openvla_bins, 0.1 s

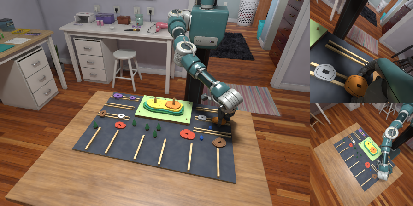R 321 85 956, 0 80 60, 41 -55 73, 44, tips 15 16 125, 24 75 126, 6 76 126, -10 40 67, -21 39 60. Camera 667, 0 -80 -60

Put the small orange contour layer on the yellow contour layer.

128 128 128 128 128 128 78 128 133 127 128 126 128 128 125 127 128 128 126 128 128 127
